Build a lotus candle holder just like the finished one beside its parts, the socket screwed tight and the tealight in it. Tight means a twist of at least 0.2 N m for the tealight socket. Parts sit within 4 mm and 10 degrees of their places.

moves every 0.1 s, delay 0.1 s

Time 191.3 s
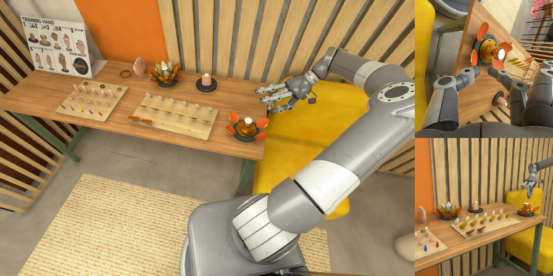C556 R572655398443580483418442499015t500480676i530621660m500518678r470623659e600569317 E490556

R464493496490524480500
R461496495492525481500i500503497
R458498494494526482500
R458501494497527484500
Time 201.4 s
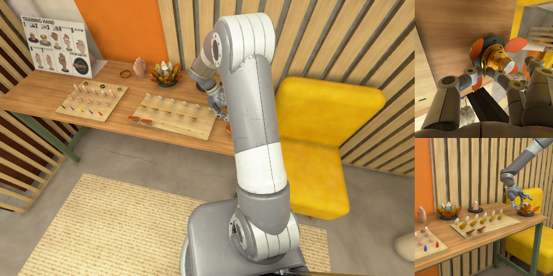C556 R529671394553583484580445478006t500485675i530596676m500514678r470600674e515550335 E490556

Rt500495500i500517490r500516490
R499500500i500515490r500514490
R495494501i500513491r500510492
R491487502i500512491r500509492
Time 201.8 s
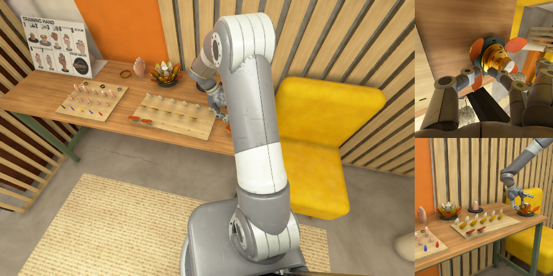C556 R528670394553583484580445478014t500480675i530617664m500518678r470618663e515549334 E490556

R489482503499499501500
R490480503499496503500i500504496
R498481501498487506500r500502498
R508485497496477510500
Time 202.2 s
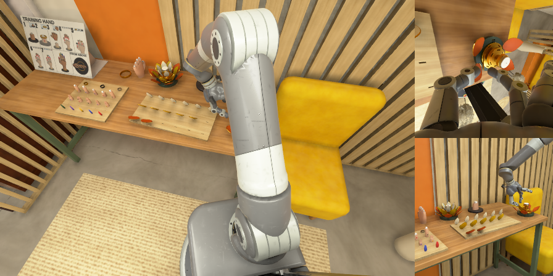C556 R525662395550586488585449487015t500480675i530624658m500518678r470624657e516544329 E490556

R515488495495471513500
R519489495494469515500
R519491495494468515500
R520492495494467514500
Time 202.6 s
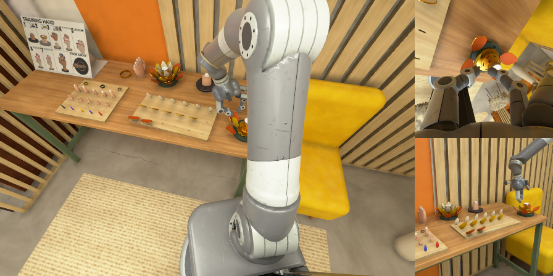C556 R531657394534594500589468533015t500480675i530624657m500518678r470624657e528534317 E490556

R519493495495468513500
R518495496495470512500e526491481
R518497496495471511500
R518499496495471510500
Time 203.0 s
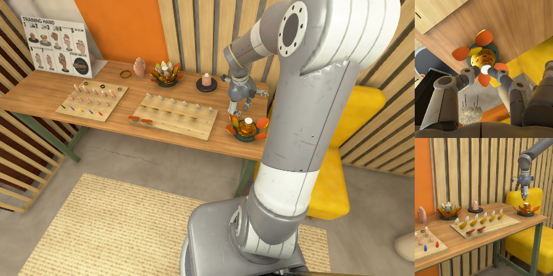C556 R539654392515599504566487574015t500480675i530624657m500518678r470624657e539530309 E490556

R517501496495471509500
R516505497495472508500
R513509498496478507500
R508512498498486505500
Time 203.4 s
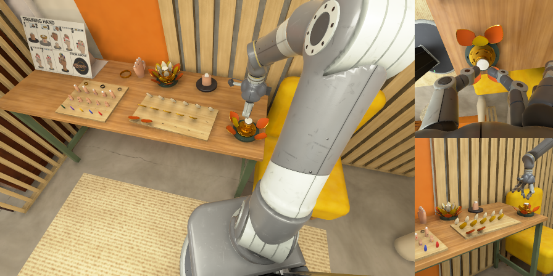C556 R545656390502600501532499595015t500480675i530624657m500518678r470624657e547531309 E490556

R504511499499493502500
hold
R500502500500500500500
hold
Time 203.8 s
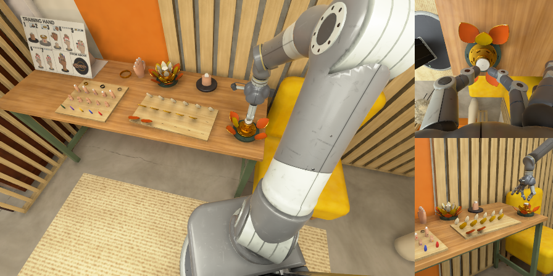C556 R547658390500600500526500597015t500480675i530624657m500518678r470624657e549532310 E490556

hold
Rt500496502i500499502m500504502r500499502
Rt500479507i500491508m500521506r500491508
Rt500457508i500478516m500540506r500479516
Rt500439501i500472518m500558501r500471518
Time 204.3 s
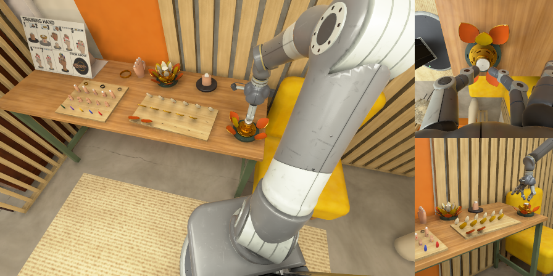C556 R547658390500600500526500597036t500470680i530620661m500530682r470620661e549532310 E490556

Rt500444494m500549496r500474514
Rt500463492i500492503m500535493
hold
Rt500492497i500504497
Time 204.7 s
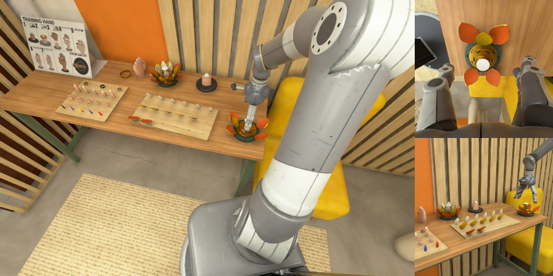C556 R547658390500600500526500597150t500413678i530590680m500586680r470592677e549532310 E490556

Ri500505496
R500507499t500502499i500496498m500495500r500494501
R501519499i500497497m500495500
R501530499t500504500r500495500
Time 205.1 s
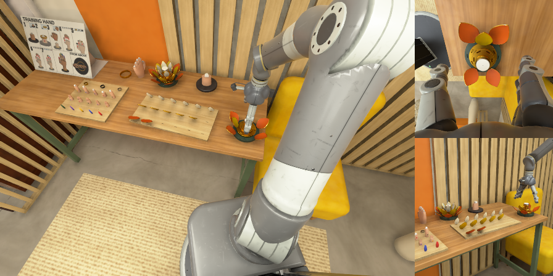C556 R547660390500600500526500597152t500410676i530586681m500587678r470588678e550533312 E490556

R500537499
R499539499t500502501i500503500m500499500
R500538500t500508502i500498501m500495501r500497501
R501534500t500502501i500497501m500499501r500499501e507512515
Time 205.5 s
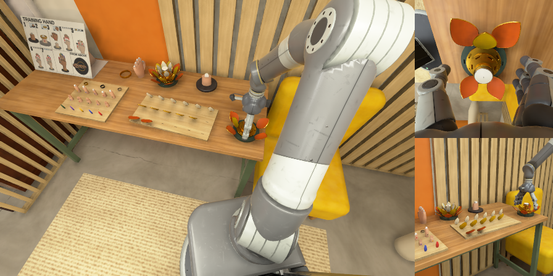C556 R547676390500600499526501597147t500413677i530587678m500584678r470584678e552539321 E490556

R500527499t500506502i500494501m500497501r500496501e506510512
R500517499t500497498i500500499m500503499r500502499
R499507500t500497498m500502499r500502499
hold
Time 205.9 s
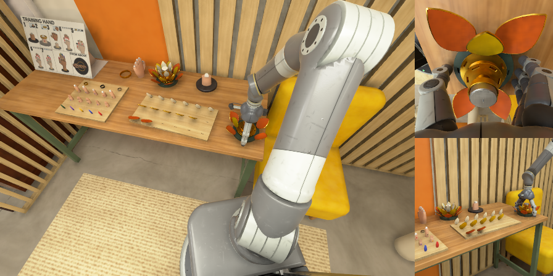C556 R547686390500600499526501597142t500417677i530582679m500583679r470583679e554543326 E490556

hold
Rt500505500i500496500m500495500r500495500
Rr500495500
Rt500505500i500495500r500495500
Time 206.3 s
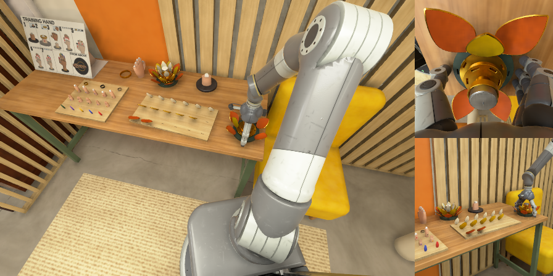C556 R547686390500600500526500597139t500418676i530581678m500580678r470580678e554543326 E490556

Ri500496500m500496500r500496500
Rt500502500i500496500m500496500r500496500
Ri500496500m500496500r500496500
Rt500503500i500496500m500496500r500496500
Rt500503500i500496500m500496500r500496500
Rt500500499i500496500m500501500r500496500
Rt500498500i500496500r500496500
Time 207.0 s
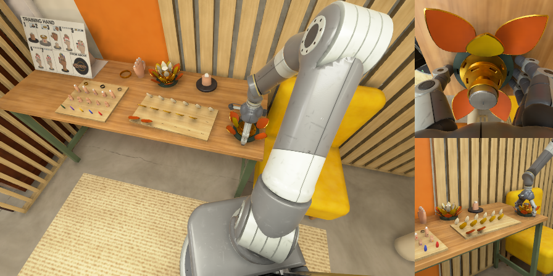C556 R547686390500600500526500597129t500421676i530572678m500574678r470572678e554543326 E490556

Ri500496500r500496500
Ri500496500r500496500
Ri500496500r500495500
Ri500496500r500495500
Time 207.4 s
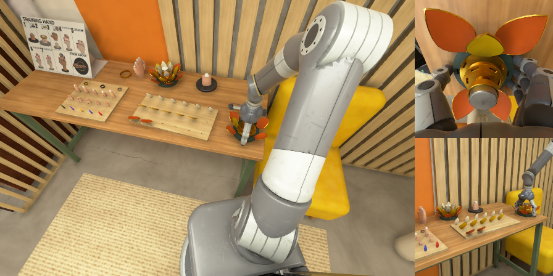C556 R547686390500600500526500597133t500419676i530567678m500576678r470567678e554543326 E490556

Ri500496500r500501500
Ri500495500r500501500
Rt500513502m500495501r500495501
Rt500524502i500491501m500490502r500488501
Rt500532502i500486501m500485502r500484501
Ri500485501r500484501
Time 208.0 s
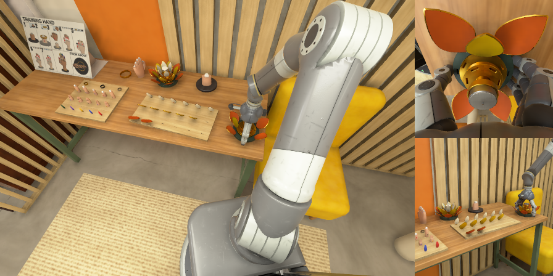C556 R547686390500600500526500597127t500424677i530566678m500574679r470567678e554543326 E490556

Rt500529501i500483500m500485501r500482500
hold
Ri500483501
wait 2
R499501500500495500500
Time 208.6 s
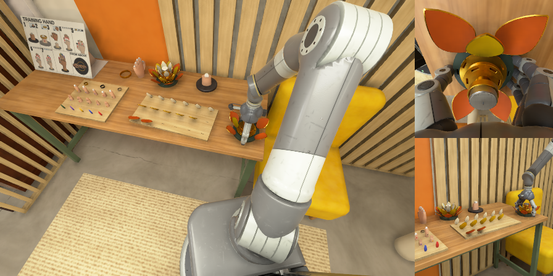C556 R547686390500600500526500596126t500424676i530565678m500573678r470566678e554543326 E490556

R498501500500490500500
R496501501500483500500
R495501501500477500500
R493501501500472500500
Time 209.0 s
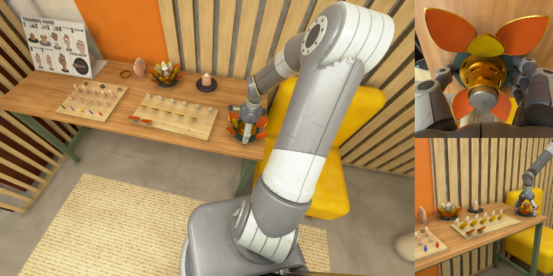C556 R546686390500600500510500600126t500424676i530565678m500573678r470566678e555543326 E490556

R491501502500468500500
R491501502500466500500
R491501502500466500500
R491501501500466500500
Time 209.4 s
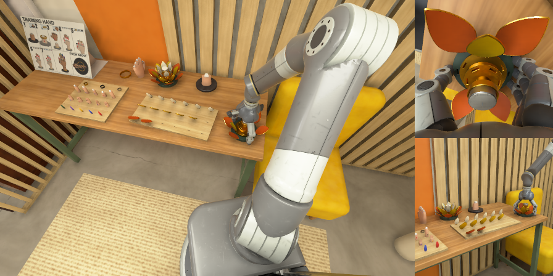C556 R543686390500600500465500594126t500423676i530565678m500573678r470566678e558545326 E490556

R491501501500466500500
R492501500500467500500e511503499
R492501500500467500500e512503498
R493501500500466500500e509503499
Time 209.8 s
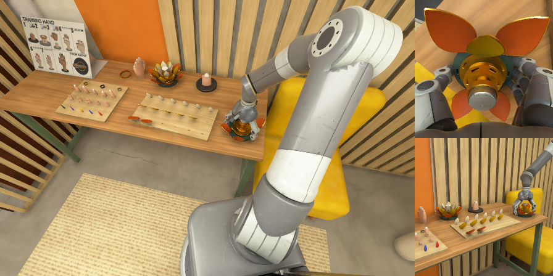C556 R541686391500600500426500567126t500423676i530565678m500573678r470566678e562546326 E490556

R492501501500466500500
R492501500500466500500
R492501500500466500500
R492501500499467500500
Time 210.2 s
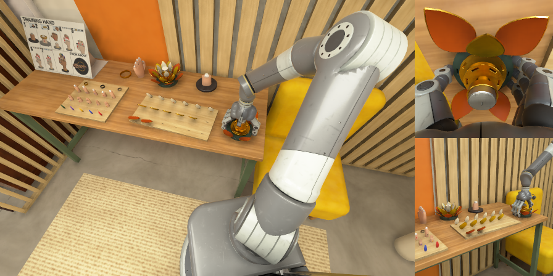C556 R538686391500600500403500526126t500423676i530564678m500572678r470565678e565548327 E490556

R493501500499468500500
R494501500500473500500t500531502i500486500m500487502r500485501
R494501500500478500500
R495501500500483500500
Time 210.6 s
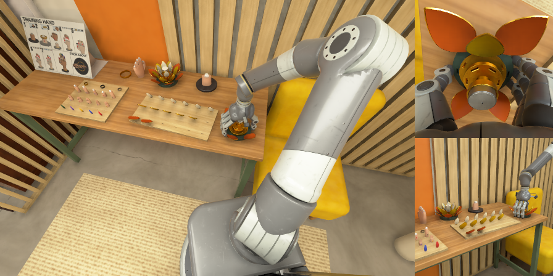C556 R536686392500600500401500486126t500423676i530564678m500572678r470565678e567550328 E490556

R496501500500487500500
R497501500500492500500
hold
hold
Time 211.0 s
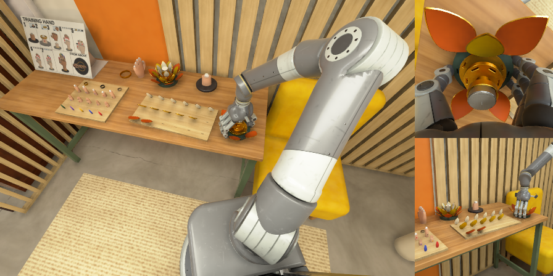C556 R535686392500600500404500473126t500423676i530564678m500572678r470565678e568550328 E490556

Rt500522502i500490501m500489502r500489501
Rt500517505i500509501m500497503r500508501
Rt500501504i500529497m500502502r500530496
Rt500486500i500546488m500514500r500553482
Rt500483498i500548480m500511499r500544483
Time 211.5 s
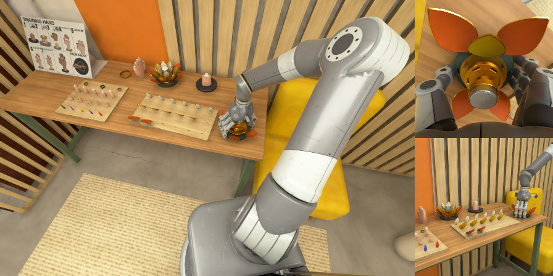C556 R535686392500600500404500472134t500420678i530591676m500577680r470593675e568550328 E490556

Rt500490499i500530484m500512498r500530483
Rt500498500i500516488m500507499
Rt500498499i500507494r500507495
hold
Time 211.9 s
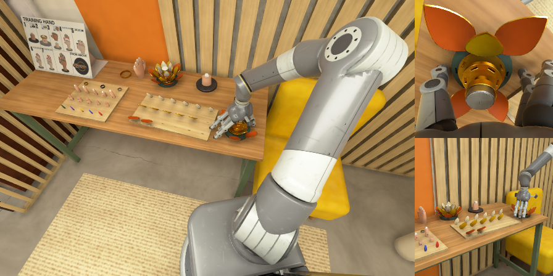C556 R535686392500600500404500471152t500410677i530623659m500591678r470623658e568550328 E490556

R500498500t500506499m500491500
R500491500t500511500m500488500
R500485500t500512500m500490500
R500483499t500509499m500490499
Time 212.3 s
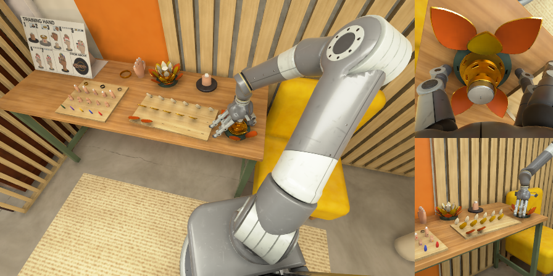C556 R535682392500600500404500471137t500419676i530625657m500579679r470624658e567548326 E490556

R500481500t500507499m500490499
R500480500t500506499m500490499
R499480500t500506500m500489500
R500480500t500507500m500488500e500492487
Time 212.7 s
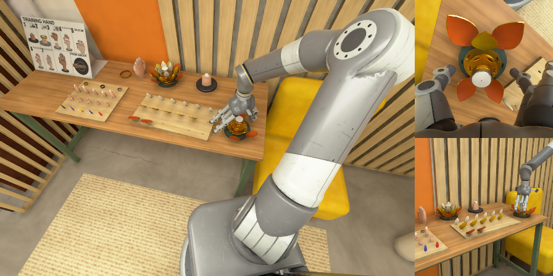C556 R535673392500600500404500471117t500427676i530625657m500567678r470624658e566544320 E490556

R500479500t500508500m500487500
R500480500t500508500m500488500
R497482500500502500500t500508500m500488500
R491485500500507500500t500508500m500488500
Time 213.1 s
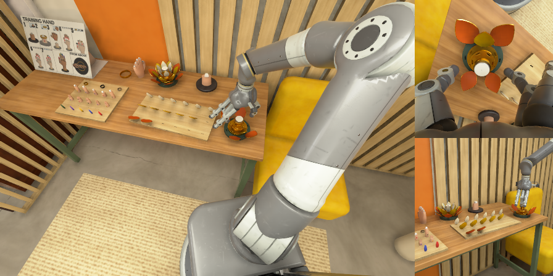C556 R535663392500600500404500472094t500435676i530625657m500552678r470624658e565540315 E490556

R483489499501515500500t500509500m500488500
R473495498503522500500t500510500m500488500
R467499497504526500500t500510500m500488500
R463500497504527500500t500510500m500488500
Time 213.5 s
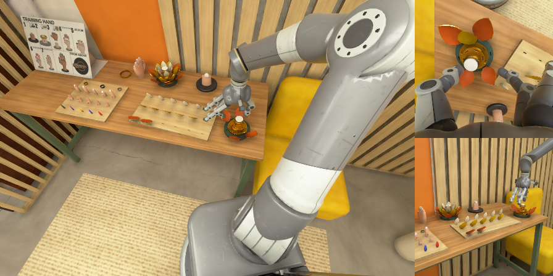C556 R524660391501600504400501503070t500444676i530625657m500538678r470624658e557536314 E490556

R462501497504527500500t500511500m500488500
R462502496505527500500t500512500m500488500
R461502496506526501500t500512500m500488500
R461502496506525502500t500512500m500495500
